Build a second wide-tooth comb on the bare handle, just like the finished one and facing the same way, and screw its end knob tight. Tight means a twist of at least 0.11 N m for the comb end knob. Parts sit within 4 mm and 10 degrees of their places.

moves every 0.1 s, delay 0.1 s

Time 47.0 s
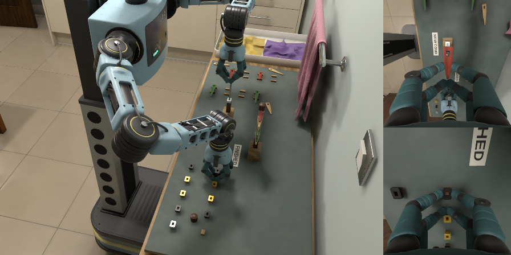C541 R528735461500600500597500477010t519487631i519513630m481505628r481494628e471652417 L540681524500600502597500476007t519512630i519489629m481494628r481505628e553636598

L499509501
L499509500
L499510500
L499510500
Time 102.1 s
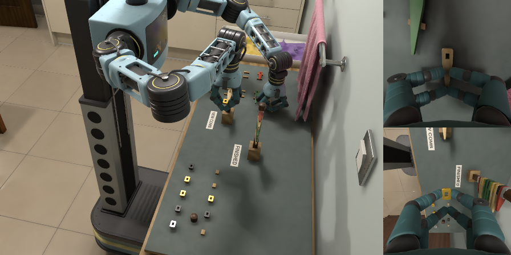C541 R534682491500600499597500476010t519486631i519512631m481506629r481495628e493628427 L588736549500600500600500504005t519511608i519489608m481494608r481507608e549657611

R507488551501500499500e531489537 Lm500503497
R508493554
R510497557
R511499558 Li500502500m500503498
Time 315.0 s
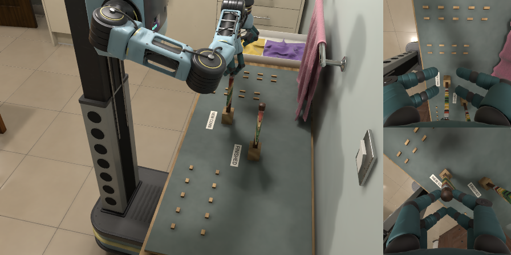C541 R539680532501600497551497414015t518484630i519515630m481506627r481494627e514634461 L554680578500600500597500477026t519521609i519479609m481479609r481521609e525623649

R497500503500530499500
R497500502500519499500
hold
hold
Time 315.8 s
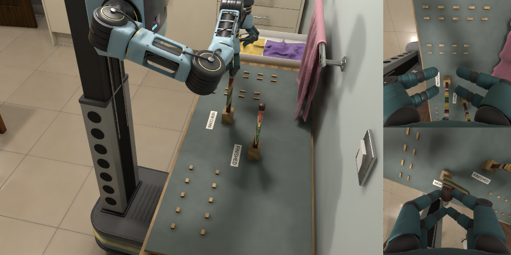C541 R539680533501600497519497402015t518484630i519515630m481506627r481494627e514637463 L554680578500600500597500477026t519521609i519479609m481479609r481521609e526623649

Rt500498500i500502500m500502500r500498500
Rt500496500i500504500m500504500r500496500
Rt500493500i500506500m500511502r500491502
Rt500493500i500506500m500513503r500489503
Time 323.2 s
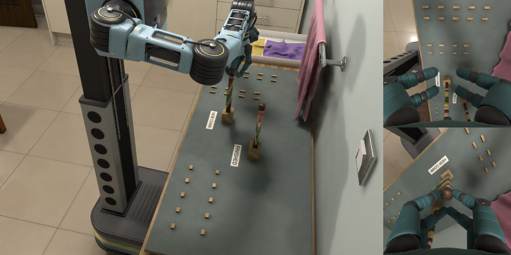C541 R546680531500600500581500558015t518484630i519515631m481506627r481494627e516627461 L554680578500600500597500477026t519521609i519479609m481479609r481521609e526623649

R492500497500549500500
R491500498501549500500
R492500499501549500500e498505498
R492500499500549500500i500480491m500491496
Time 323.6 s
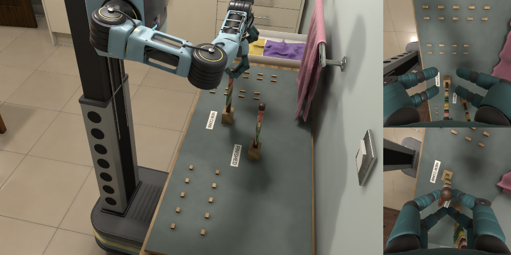C541 R543680530501600500600499504015t518484630i519515631m481506627r481494627e515630459 L554680578500600500597500477026t519521609i519479609m481479609r481521609e526623649

R492500500500549500500
R492500502500550500500
R493500503500549500500
R493500504500549500500e500506504
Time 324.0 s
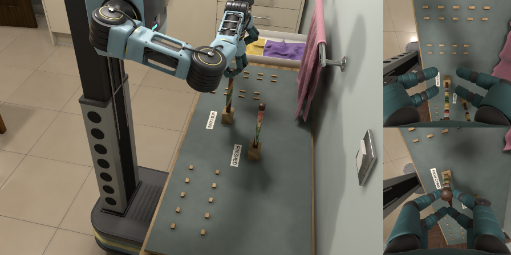C541 R541680531500600500585499448015t518484630i519515631m481506627r481494627e514632459 L554680578500600500597500477026t519521609i519479609m481479609r481521609e526623649

R494500505500549500500
R494500506500548500500
R496500505500543500500
R497500504500535500500
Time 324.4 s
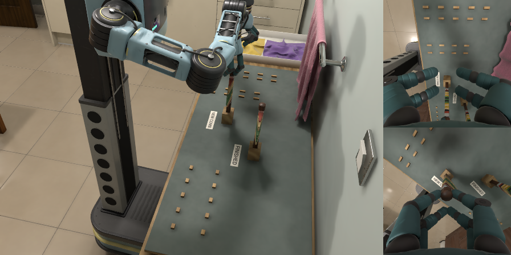C541 R539680532500600499543500410015t518484630i519515631m481506627r481494627e514634461 L554680578500600500597500477026t519521609i519479609m481479609r481521609e526623649

R498500502500522499500
hold
R498500500500503500500
hold
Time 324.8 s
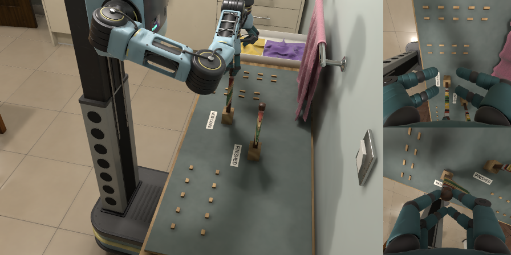C541 R539680533500600499519499402015t518484630i519515631m481506627r481494627e514636462 L554680578500600500597500477026t519521609i519479609m481479609r481521609e526623649

hold
Rt500509497i499484493m500493497r500506497
Rt500503499i500495498m500498499r500502499
Rt500499500i500501500m500501500r500499500
Rt500497500i500503500m500503500r500497500
Rt500495500i500505500m500505500r500495500
Rt500491500i500508500m500512502r500488502
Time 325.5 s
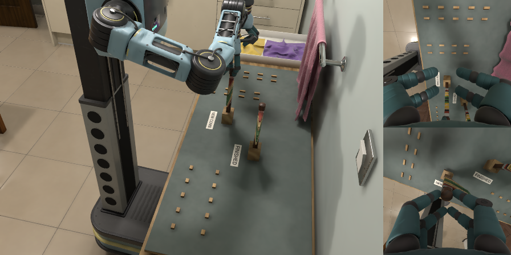C541 R539680533500600499519499402020t518482631i519518631m481508628r481492628e514636462 L554680578500600500597500477026t519521609i519479609m481479609r481521609e526623649

Rt500495501m500513503r500487503
Ri500504500m500511503r500489503
R499500499500498500500i500501500m500507502r500493502
R499500497500487500500r500496501
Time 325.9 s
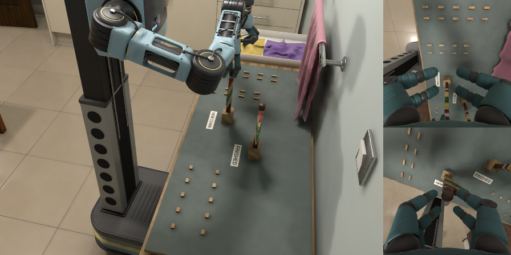C541 R539680533500600499519499402033t518475631i519524631m481521631r481480630e514636462 L554680578500600500597500477026t519521609i519479609m481479609r481521609e526623649

R500500495500472500500r500497500
R502499493500454500500m500502500e501490493
R504499492500442500500r500499500
R506499492500434500500
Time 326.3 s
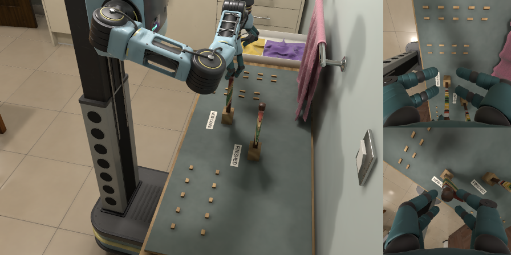C541 R540681532500600499553499415032t518476632i519524631m481523631r481476631e514635461 L554680578500600500597500477026t519521609i519479609m481479609r481521609e526623649

R507500493500432500500
R509499495500431500500
R510499497500431500500e503488500
R510499500500431500500
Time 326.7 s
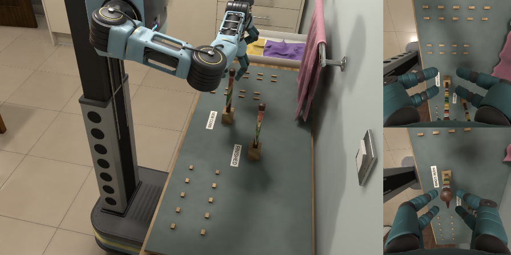C541 R543681530501600499598499479032t518476632i519524631m481524631r481476631e514631459 L554680578500600500597500477026t519521609i519479609m481479609r481521609e526623649

R509499502500430500500
R508499504500430500500
R506499506500430500500
R504499507500431500500e504492509
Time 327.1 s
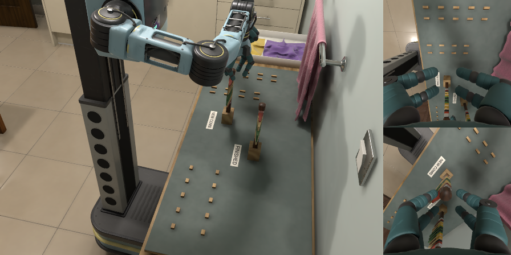C541 R546681531501600500581500558032t518476632i519524631m481524631r481476631e515628460 L554680578500600500597500477026t519521609i519479609m481479609r481521609e526623649

R503499508500431500500
R502499509500431500500
R499499510500431500500
R497499509500431500500e503494510
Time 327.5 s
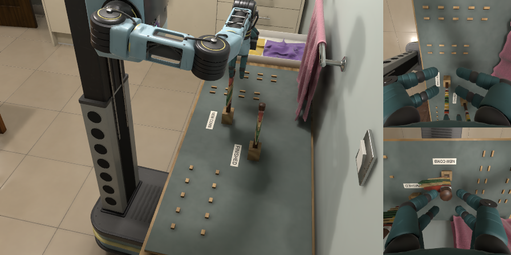C541 R548680534500600500513500599032t518476632i519524631m481524631r481476631e517626463 L554680578500600500597500477026t519521609i519479609m481479609r481521609e526624649

R495500509500431500500
R493500508500431499500
R491499507500430499500
R490499505500430500500e501494504
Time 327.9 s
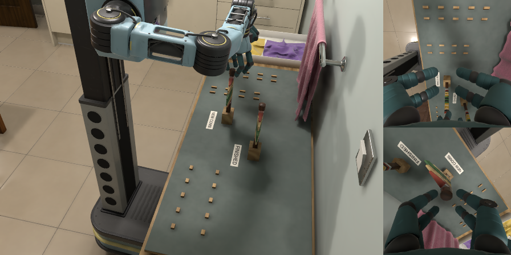C541 R546680538500600500436500577032t518476632i519524631m481524631r481476631e518624466 L554680578500600500597500477026t519521609i519479609m481479609r481521609e526623649

R489499503499431500500
R488499501500431500500
R488499499500432500500
R489499497500440500500
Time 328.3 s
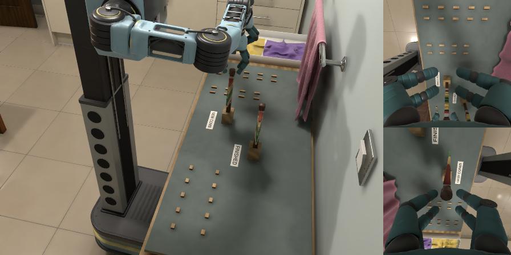C541 R543680539500600500400500505032t518476632i519524631m481524631r481476631e518622467 L554680578500600500597500477026t519521609i519479609m481479609r481521609e526623649

R492499497500451500500t501507500i500493500m500494500r500506500
R494499498500469500500t501504499i500497499m500497499r500502499
Rt500507498i500490498m500491498r500509498
R498500499500495500500t500506500i500494500m500495500r500504500
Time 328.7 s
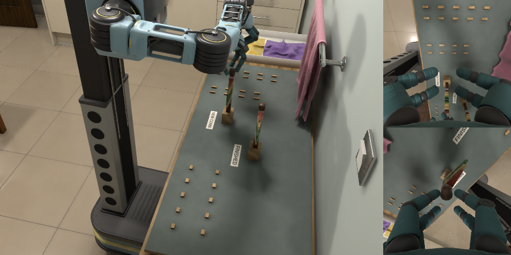C541 R541680538500600500411500454024t519480631i519521631m481521631r481479631e517622465 L554680578500600500597500477026t519521609i519479609m481479609r481521609e526623649

Rt500504501
Rt500498500i500502500m500497501r500502501
Rm500496501r500503501
Rm500496500r500504500
Rt500503499i500496499m500498499r500502499
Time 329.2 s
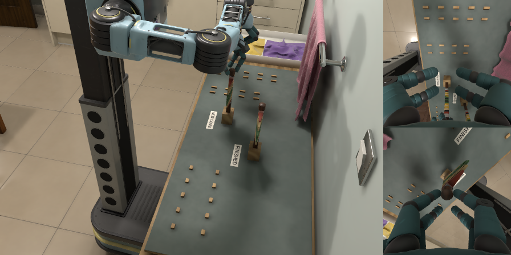C541 R541680538500600500413500452021t519481631i519519631m481515631r481484631e517622465 L554680578500600500597500477026t519521609i519479609m481479609r481521609e526623649

Rt500508498i500488497m500492496r500508496
Rt500503500i500496500m500499500r500502500
Ri500497499m500496499r500503499
Rt500506498i500490496m500492497r500508497
R499499500500506500500t500511495i500482492m500484492r500515493
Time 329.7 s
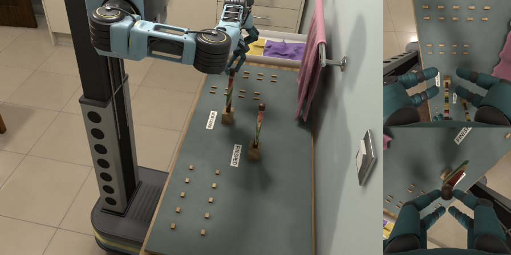C541 R541680538500600500412500452019t519482631i519517631m481510630r481489630e517622465 L554680578500600500597500477026t519521609i519479609m481479609r481521609e526623649

R501499501500516500500t500512495
R503499501500528500500i500482492m500488494r500512494e501499504
R505499501500539499500
R506499501500547499500
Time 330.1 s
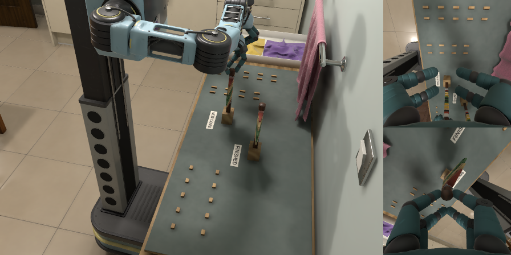C541 R541680538500600500406500466016t518483630i519516630m481505628r481494628e518622466 L554680578500600500597500477026t519521609i519479609m481479609r481521609e526623649

R507499500500551499500i500482493r500512495
R507499499500552500500
R507499498500552500500e500501501
R506499496501552500500
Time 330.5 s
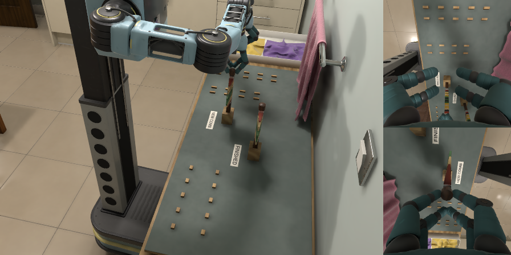C541 R544680539500600500403500523016t518483630i519516630m481505628r481494628e518623467 L554680578500600500597500477026t519521609i519479609m481479609r481521609e526623649

R506499495500552499500
R505499494500552499500
R504499494500552500500
R503499493500552500500e499501496
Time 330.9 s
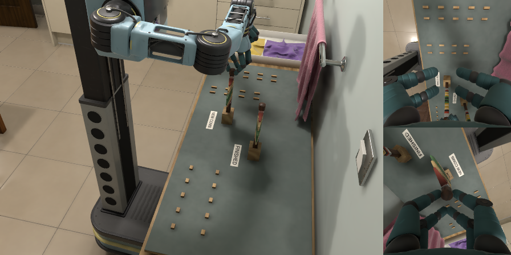C541 R547680538500600500434500575016t518483630i519516630m481505628r481494628e518624467 L554680578500600500597500477026t519521609i519479609m481479609r481521609e526623649

R502499492500552500500
R501499492500552499500
R499500492500552500500
R498500492500552500500
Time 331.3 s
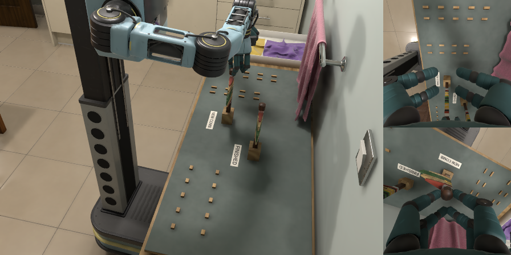C541 R548680535500600500490500599016t518483630i519516630m481505628r481494628e517624465 L554680578500600500597500477026t519521609i519479609m481479609r481521609e526623649

R497500491500552500500
R495499492500552499500e498503493
R494499493500552500500
R493499493501552500500
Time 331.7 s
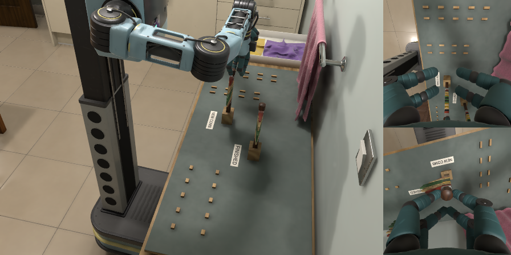C541 R547680533501600499549500587016t518483630i519516630m481505628r481494628e516626463 L554680578500600500597500477026t519521609i519479609m481479609r481521609e526623649

R493499493501553500500
R492499494500553500500
R492499495500552500500e498503496
R491499498500552500500
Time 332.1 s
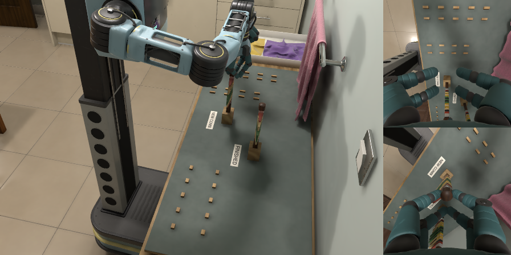C541 R545680530501600500591500542015t518484630i519515630m481505628r481494628e515628460 L554680578500600500597500477026t519521609i519479609m481479609r481521609e526623649

R490499499500552500500
R490499500500552500500
R491500501500552500500
R492500502500552500500
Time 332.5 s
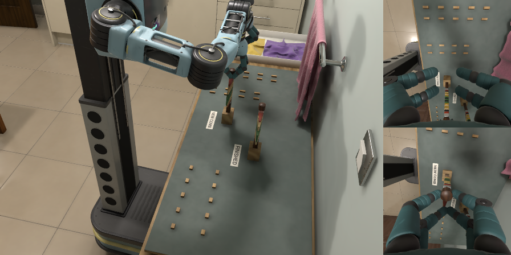C541 R543680530500600499598500481015t518484630i519515630m481505628r481494628e515630459 L554680578500600500597500477026t519521609i519479609m481479609r481521609e526623649

R492499503500552499500e499506502
R492499504500552499500
R493499505500552499500
R494499506501549500500
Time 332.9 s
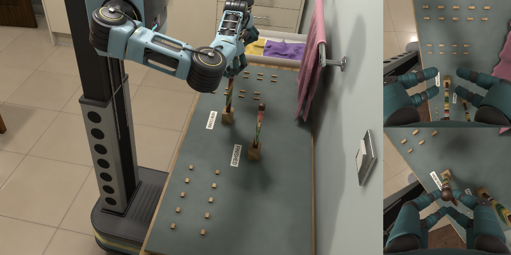C541 R540680531500600499569499428015t518484630i519515630m481505628r481494628e514633460 L554680578500600500597500477026t519521609i519479609m481479609r481521609e526623649

R496500505501542500500e500505505
R497500504500531500500
hold
R498499501500507500500
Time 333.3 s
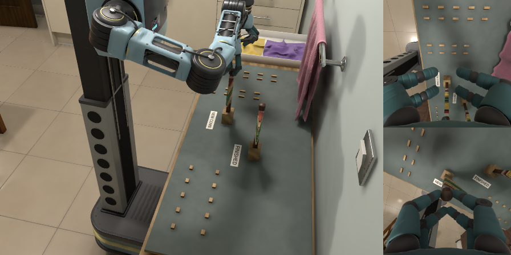C541 R539680533500600500525500403015t518484630i519515630m481505628r481494628e514635462 L554680578500600500597500477026t519521609i519479609m481479609r481521609e526623649

hold
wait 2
Rt500505498i500491496m500494497r500506497
Rt500501500i500501500m500499500r500499500
Rt500498500i500502500m500502500r500498500
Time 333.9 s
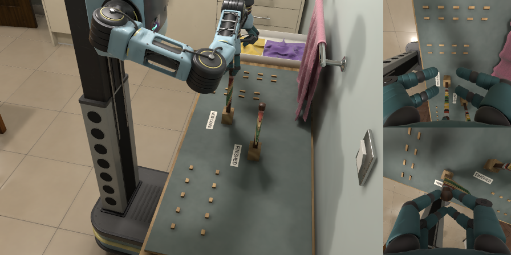C541 R539680534500600499519500402016t518484630i519516630m481506628r481494628e514635462 L554680578500600500597500477026t519521609i519479609m481479609r481521609e526623649

Rt500496500i500504500m500504500r500496500
Rt500492500i500506500m500513501r500488501
Rt500492501i500507500m500514502r500487502
R499500499t500497501i500504500m500512502r500488502
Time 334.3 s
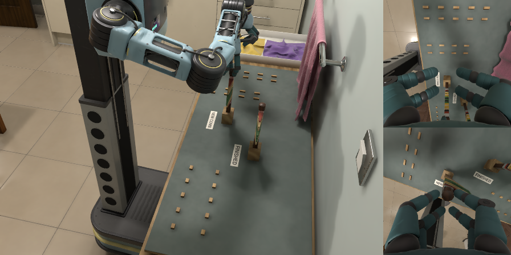C541 R539680534500600500519500402027t518478630i519521631m481513629r481486629e514635462 L554680578500600500597500477026t519521609i519479609m481479609r481521609e526623649

Rm500508501
R499500498500493500500r500496501
R500499496500479500500r500497500
R501499494500462500500r500498500
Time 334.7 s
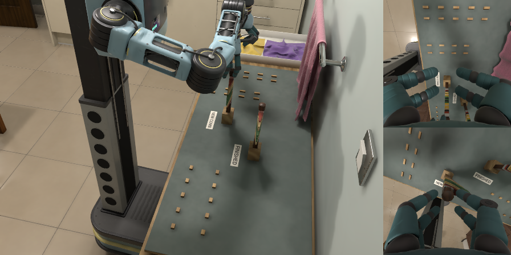C541 R539680533500600500523500403031t518476631i519524631m481523631r481478631e514635462 L554680578500600500597500477026t519521609i519479609m481479609r481521609e526623649

R503499492500447500500
R505500491500438500500
R507500492500433500500e501488494
R508500494500431500500
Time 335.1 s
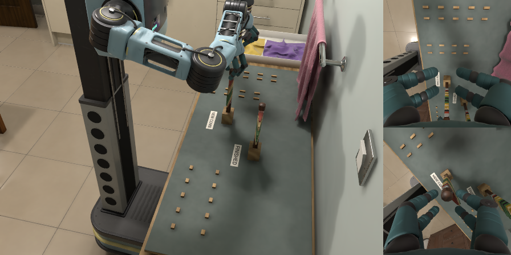C541 R541680531500600499575500434031t518476631i519524631m481523631r481476631e514633460 L554680578500600500597500477026t519521609i519479609m481479609r481521609e526623649

R509499496500431500500
R509500499500431500500
R509499501500431500500
R508499503500430500500
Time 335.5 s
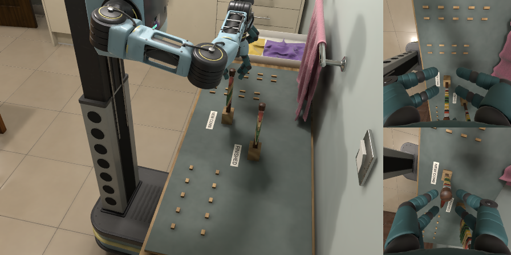C541 R544681530500600499600500510031t518476631i519524631m481524631r481476631e515629459 L554680578500600500597500477026t519521609i519479609m481479609r481521609e526623649

R507499505500430500500e504490507
R506499507500430500500
R504500508500431500500
R503499509500431500500
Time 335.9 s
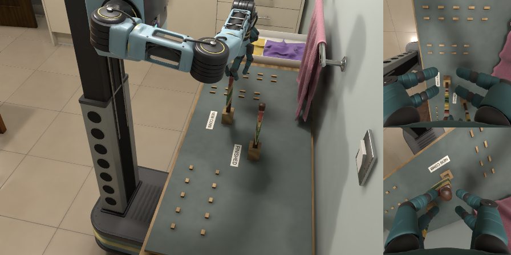C541 R547680532500600500560500580031t518476631i519524631m481524631r481476631e516626462 L554680578500600500597500477026t519521609i519479609m481479609r481521609e526623649

R500500509500431500500
R498500509500431500500
R496499509500431500500e503493509
R494499508500431500500
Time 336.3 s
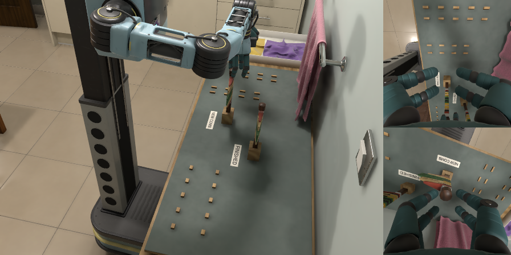C541 R547681536500600500482500598031t518476631i519524631m481524631r481476631e517625465 L554680578500600500597500477026t519521609i519479609m481479609r481521609e526623649

R493499507500430500500
R490500506500430500500
R490499504500431500500
R489499502500431500500e500495499
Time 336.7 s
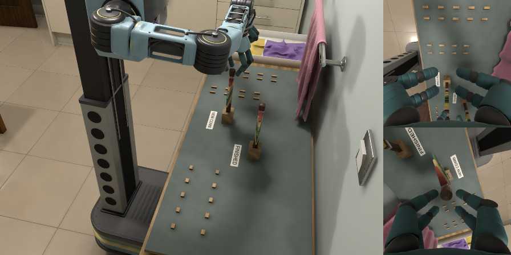C541 R545681538500600500416500554031t518476631i519524631m481524631r481476631e518623467 L554680578500600500597500477026t519521609i519479609m481479609r481521609e526623649

R489499500500431500500
R489499499500436500500
R491500498500444500500
R493500497500460500500t500511500i500489500m500489500r500511500
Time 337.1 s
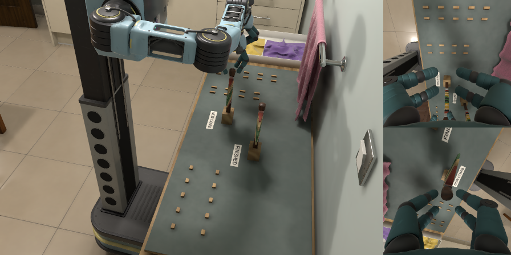C541 R542680539500600500403500478031t518476631i519524631m481524631r481476631e518622466 L554680578500600500597500477026t519521609i519479609m481479609r481521609e526623649

R496500498500477500500
Rt500505500i500495500m500495500r500506500
Rt500503498i500494498m500496498r500505498
Rt500507496i500487494m500490495r500510495
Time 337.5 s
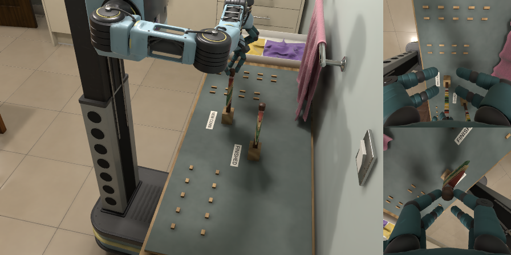C541 R541680538500600500412500452019t518483631i519518631m481515631r481485631e518622466 L554680578500600500597500477026t519521609i519479609m481479609r481521609e526623649

Rt500512495i500481492m500484493r500516493
Rm500487494r500513494
Rt500512495i500481492m500491496r500509496
Rt500512496m500493497
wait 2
R500499500500510500500
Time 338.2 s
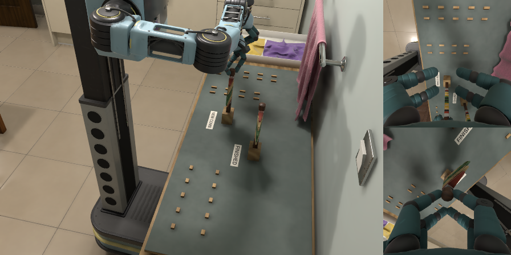C541 R541681538500600500412500452016t518484630i519517630m481506627r481494627e518622466 L554680578500600500597500477026t519521609i519479609m481479609r481521609e526623649

R502499500500522500500
R504499501500536500500e501499504
R505499501500544499500
R506499501500549499500
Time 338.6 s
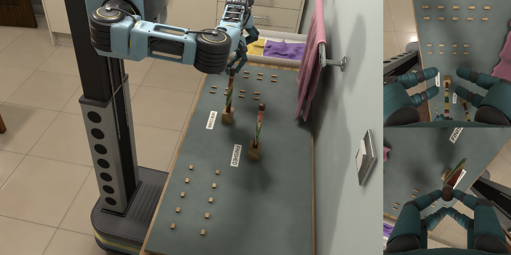C541 R542681539500600500404500471016t518484630i519517630m481506627r481494627e518622466 L554680578500600500597500477026t519521609i519479609m481479609r481521609e526623649

R506499500500551499500
R506499498501552500500
R506499497501552500500
R506499495500553500500e500501500
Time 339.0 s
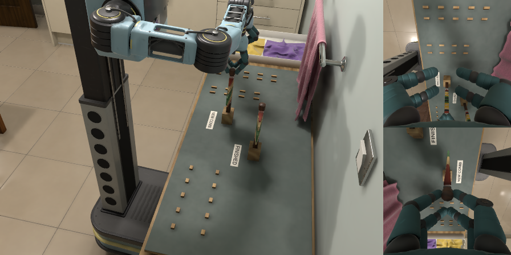C541 R544681539500600500404500530016t518484630i519517630m481506627r481494627e518623467 L554680578500600500597500477026t519521609i519479609m481479609r481521609e526623649

R505499495500552500500
R504499494500552500500
R504498493500552499500
R502498492500552499500
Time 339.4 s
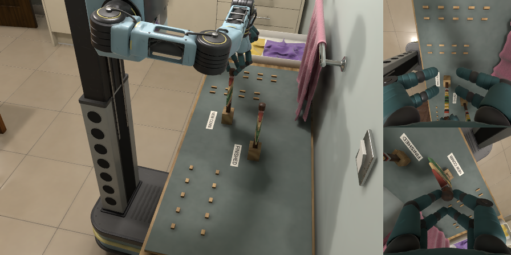C541 R547681537500600500440500580016t518484630i519517630m481506627r481494627e518624466 L554680578500600500597500477026t519521609i519479609m481479609r481521609e526623649

R501498492500552500500e499501495
R500498492500552500500
R499499491500552500500
R497499491500552500500
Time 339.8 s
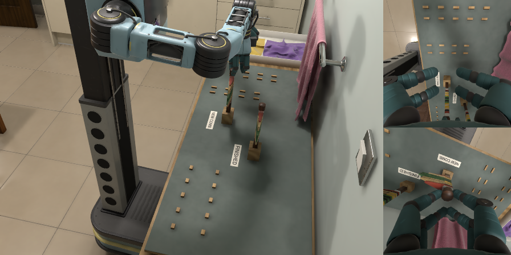C541 R548681535501600500497500600016t518484630i519517630m481506627r481494627e517625465 L554680578500600500597500477026t519521609i519479609m481479609r481521609e526623649

R496499491501552500500
R495499491501553500500
R494499493500553500500e497503493
R493499494500552500500
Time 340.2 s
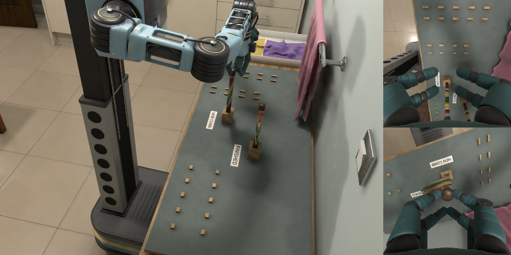C541 R547680532501600500556500583016t518484630i519517630m481506627r481494627e516627462 L554680578500600500597500477026t519521609i519479609m481479609r481521609e526623649

R493499495500552500500
R492499496500552500500
R491498497500552500500
R490498498500552500500e499504497
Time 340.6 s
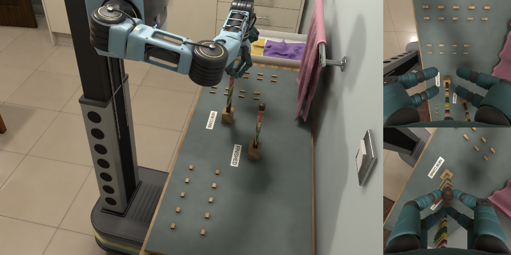C541 R545680530500600499594500535016t518484630i519517630m481506627r481494627e515628460 L554680578500600500597500477026t519521609i519479609m481479609r481521609e526623649

R490499499500552499500
R491499500500552499500
R491499501501552499500
R492500502501553500500
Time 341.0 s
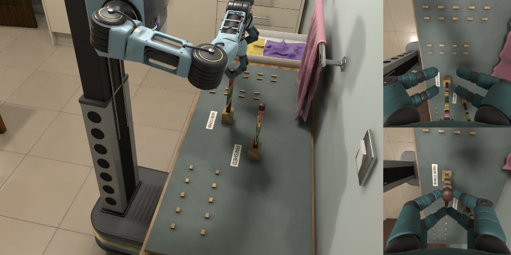C541 R542680530500600499597499474016t518484630i519517630m481506627r481494627e515630459 L554680578500600500597500477026t519521609i519479609m481479609r481521609e526623649

R492500503501553500500e499506503
R493500505500552500500
R493500506500551500500
R495500505500545500500
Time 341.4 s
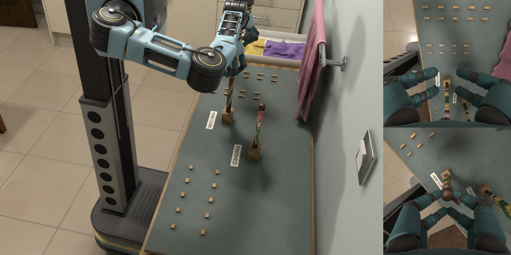C541 R540681531500600500563500422016t518484630i519517630m481506627r481494627e514632460 L554680578500600500597500477026t519521609i519479609m481479609r481521609e526623649

R496499504500537500500
R497499502500523500500
R498499501500512499500
Rt500510496i500484493m500495498r500505498
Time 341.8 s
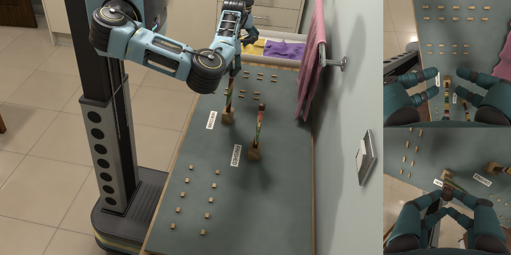C541 R539681533500600500522500402016t518484630i519517630m481506627r481494627e514635462 L554680578500600500597500477026t519521609i519479609m481479609r481521609e526623649

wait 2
Rt500506498i500490496m500498499r500502499
Rt500502500i500496499m500499500r500501500
Rt500499500i500501500m500501500r500499500
Rt500497500i500503500m500503500r500497500
Rt500495500i500505500m500505500r500495500
